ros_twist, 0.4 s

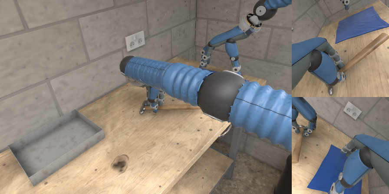R 735 -176 169, 0 0 -100, 100 0 0, 154, tips 26 -17 196, 37 167 199, 7 168 200, -22 168 194. L 901 110 40, -3 -2 -100, -39 92 -1, 16, tips 27 -52 198, 37 -96 200, 6 -93 200, -22 -86 193. Camera 309 711 649, 62 -56 -55, -71 -70 -9

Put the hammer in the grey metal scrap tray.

right_twist: {linear: {x: 0.000, y: 0.000, z: 0.000}, angular: {x: 0.00, y: 0.00, z: 0.00}}
right_gripper: {position: 0.154}
right_thumb: {thumb_x: 0.000, thumb_y: 0.000, thumb_z: 0.000}
right_index: {index_x: 0.000, index_y: 0.000, index_z: 0.000}
right_middle: {middle_x: 0.000, middle_y: 0.000, middle_z: 0.000}
right_ring: {ring_x: 0.000, ring_y: 0.000, ring_z: 0.000}
left_twist: {linear: {x: 0.000, y: 0.000, z: 0.007}, angular: {x: 0.00, y: 0.00, z: 0.00}}
left_gripper: {position: 0.001}
left_thumb: {thumb_x: 0.000, thumb_y: 0.000, thumb_z: 0.000}
left_index: {index_x: 0.000, index_y: 0.000, index_z: 0.000}
left_middle: {middle_x: 0.000, middle_y: 0.000, middle_z: 0.000}
left_ring: {ring_x: 0.000, ring_y: 0.000, ring_z: 0.000}
